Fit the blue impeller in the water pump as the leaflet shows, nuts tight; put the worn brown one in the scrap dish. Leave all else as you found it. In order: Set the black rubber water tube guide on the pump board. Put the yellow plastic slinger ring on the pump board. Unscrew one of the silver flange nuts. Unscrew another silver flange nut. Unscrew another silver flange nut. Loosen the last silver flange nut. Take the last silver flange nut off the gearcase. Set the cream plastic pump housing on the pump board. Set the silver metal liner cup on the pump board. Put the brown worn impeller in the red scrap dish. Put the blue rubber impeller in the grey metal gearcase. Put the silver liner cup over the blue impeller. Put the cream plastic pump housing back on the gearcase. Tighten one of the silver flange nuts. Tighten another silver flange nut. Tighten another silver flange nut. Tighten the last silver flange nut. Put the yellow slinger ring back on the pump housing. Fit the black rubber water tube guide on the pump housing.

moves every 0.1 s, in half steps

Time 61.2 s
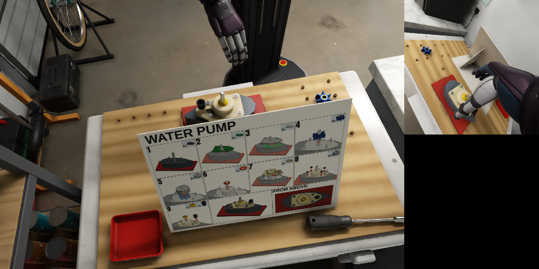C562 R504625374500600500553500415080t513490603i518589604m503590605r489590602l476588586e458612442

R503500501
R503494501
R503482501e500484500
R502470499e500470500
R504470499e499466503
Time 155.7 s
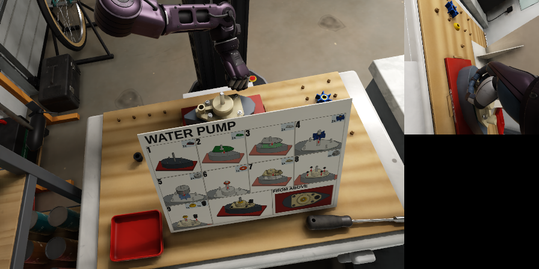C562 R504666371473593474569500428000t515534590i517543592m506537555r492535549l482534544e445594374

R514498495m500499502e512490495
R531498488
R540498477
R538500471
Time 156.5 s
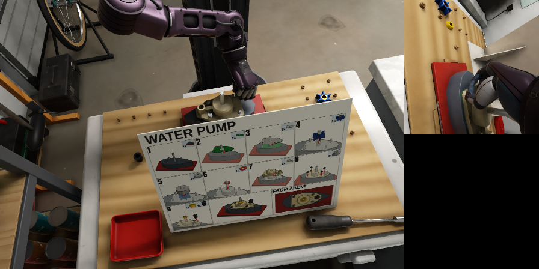C562 R509665363473593474569500428000t516534589i516543591m506536557r492535550l482534545e448592373

R479500510m500500501r500499501l500500501
R477502512t499503499i501495497m500501500r499500500l500501500
R475502514t499502499i501495497m500501498r500500498l500501499e482500507
R475502514m500500497e484500507
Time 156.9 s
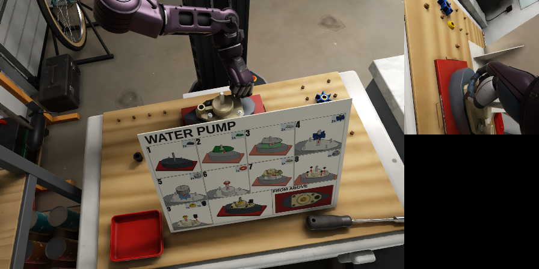C562 R506665365473593474570500428000t516535589i517544591m506537556r492535550l482535545e444592374

R477502514i500493497m500500498l500500498e484498505
R483502513i500495498m500500498r500501498l500500498
R501502514t500503499i500495498
R523504516
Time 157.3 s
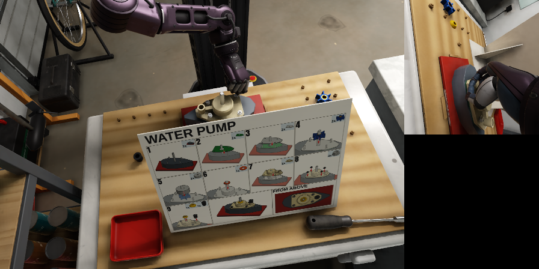C562 R504665368473593474569500428000t515534589i516543591m506537553r492536547l482535543e443592375

R540504505t500504499m500501499
R549500486i501495498
R530498472i501495497
R498498468t500501500i500498499
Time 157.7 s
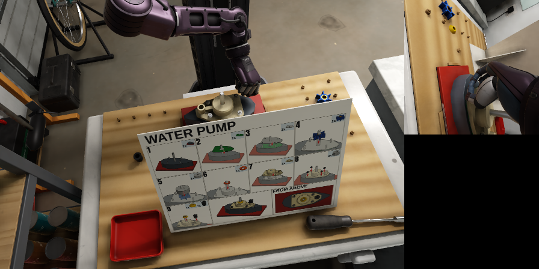C562 R511666365472593474569501428000t515534590i517542591m506538553r492536547l482535543e451592372

R476498478m500499502r500500501l500500501e471490510
R474498496m500499503r500499502l501499502
R479498510500500500500m500499503r500499503
R477502512t499503499i501495497r500499501
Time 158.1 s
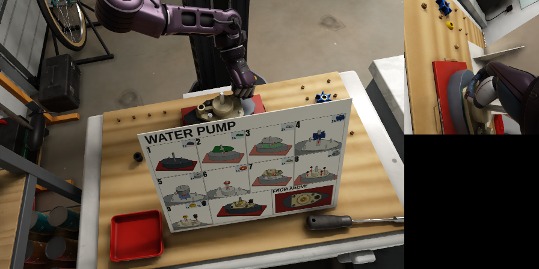C562 R508665364473593474570500428000t517535589i516544592m506537556r492535550l482534545e446591374

R475502512m500500499r500501499l500501499
R475502512i502493496
R475504514t499502499m500500498
R477504518m500501498r499500499
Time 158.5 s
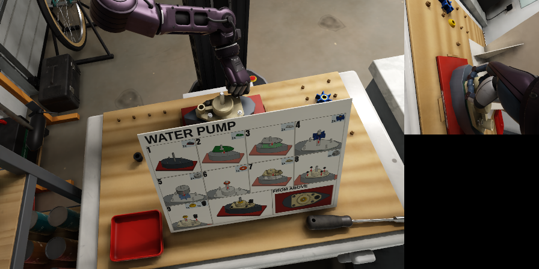C562 R503665366473593474569500428000t515534590i520541591m506537554r492536548l482535544e442592375

R503502520t500504498i497496498r499500499l500500499
R532500522
R549500506
R549498484
